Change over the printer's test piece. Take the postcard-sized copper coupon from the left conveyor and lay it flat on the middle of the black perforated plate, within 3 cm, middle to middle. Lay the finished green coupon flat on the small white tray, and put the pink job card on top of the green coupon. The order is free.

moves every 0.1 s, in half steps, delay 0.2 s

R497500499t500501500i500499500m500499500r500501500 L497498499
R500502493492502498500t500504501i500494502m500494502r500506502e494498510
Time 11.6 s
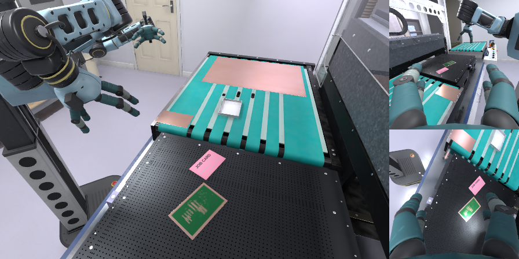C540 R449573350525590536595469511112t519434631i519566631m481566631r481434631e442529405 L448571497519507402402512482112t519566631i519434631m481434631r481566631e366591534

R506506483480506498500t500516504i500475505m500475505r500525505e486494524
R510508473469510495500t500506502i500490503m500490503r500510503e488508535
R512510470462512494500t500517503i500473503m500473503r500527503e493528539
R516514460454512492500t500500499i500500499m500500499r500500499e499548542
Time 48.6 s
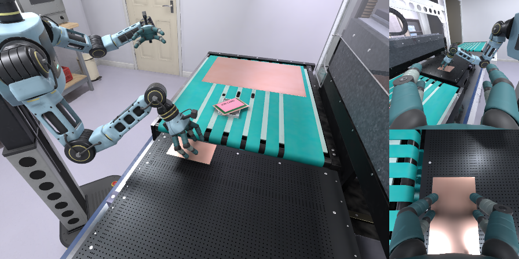C540 R501627377554582482469500405055t519464631i519536631m481545631r481454631e407621371 L448571497519507402402511482112t519566631i519434631m481434631r481566631e366591534

R543506359
R542510358
R541512360
R540516361499500498500
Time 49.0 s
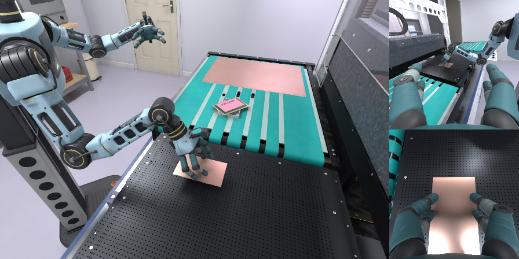C540 R509628355554582482469500405055t519464631i519536631m481545631r481454631e411618362 L448571496519507402402511482112t519566631i519434631m481434631r481566631e366591534

R538520367
R537522377499498498500
R532526391
R524528410e525466467
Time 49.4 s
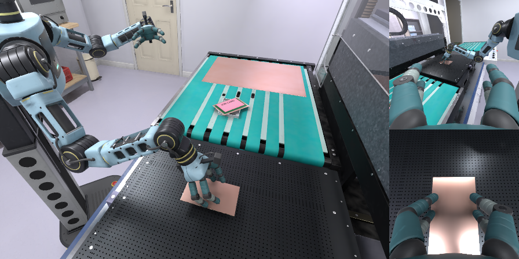C540 R516631333554582483469500405055t519464631i519536631m481545631r481454631e415613356 L448571496519507402402511482112t519566631i519434631m481434631r481566631e366591534

R517528430
R511526452
R508524470
R504520484
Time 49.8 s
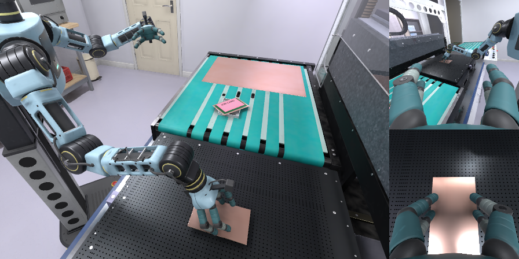C540 R521635318555582483470500405055t519464631i519536631m481545631r481454631e420608350 L448571496519507402402511482112t519566631i519434631m481434631r481566631e366591534

R500516493
hold
hold
hold
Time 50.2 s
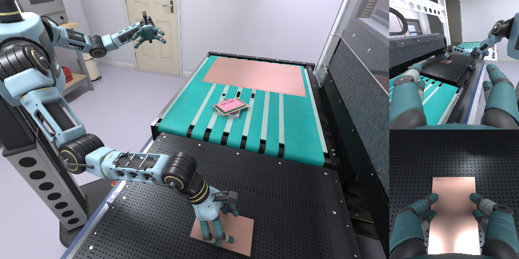C540 R522639314555582483470500405055t519464631i519536631m481545631r481454631e421606349 L448571496519507402402511482112t519566631i519434631m481434631r481566631e366591534

hold
hold
hold
R495498503
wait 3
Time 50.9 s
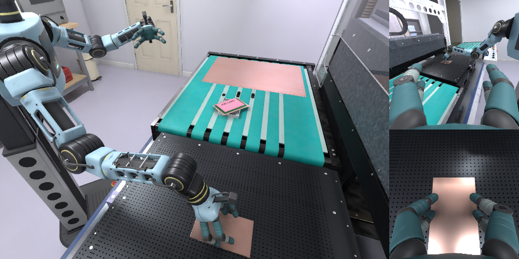C540 R522639314555582483470500405055t519464631i519536631m481545631r481454631e421606349 L448571496519507402402511482112t519566631i519434631m481434631r481566631e366591534

hold
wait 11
R497498502t500485500i500515500m500464495r500538495
Rt500475500i500526500m500474502r500527502
Rm500477504r500524503
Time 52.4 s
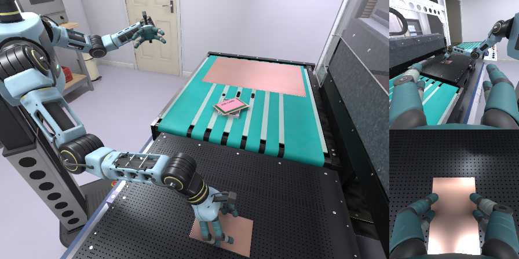C540 R522639314555582483470500405056t519464631i519536631m481545631r481454631e421607349 L448571496519507402402511482112t519566631i519434631m481434631r481566631e366591534

Rm500480504r500521503
Rm500484503r500518503
Rm500487502r500514502
Rt500499500m500490501r500510501
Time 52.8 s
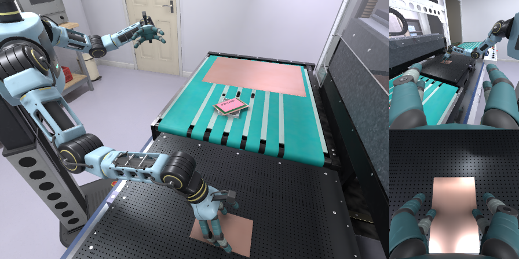C540 R522639314555582482469500405104t519440631i519560631m481545635r481455635e421607349 L448571497519507402402512482112t519566631i519434631m481434631r481566631e366591534

Rm500494500r500507500
Rm500497500r500503500
Rm500501499r500500499
Rm500504499r500497499
R499502498m500507498r500493498
Rm500510497r500490497
R497498499m500512497r500488497
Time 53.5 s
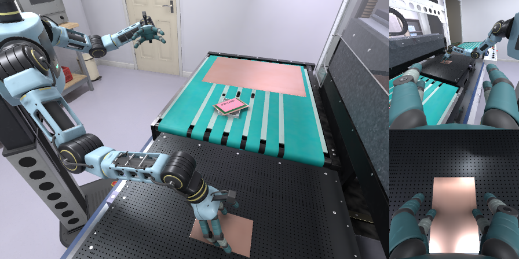C540 R522639314555582482469500405107t519438631i519561631m481546635r481455635e421607349 L448571497519507402402512482112t519566631i519434631m481434631r481566631e366591534

R497490499m500511496r500489497
R497482502m500509497r500491497
R495472503m500505499r500495499
R493464504
